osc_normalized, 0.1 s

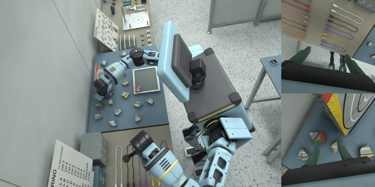R 642 -317 923, 13 -17 -98, -77 -63 1, 58. L 418 271 1172, -1 0 -100, 0 -100 0, 110. Base. Camera 372 616 2158, 1 -59 -80, -97 19 -15

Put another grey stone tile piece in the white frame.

[0.063, 0.012, -0.010, -0.009, -0.006, 0.034, -0.05, 0.000, 0.000, 0.000, 0.000, 0.000, 0.000, -1.00, 0.000, 0.000, 0.000]
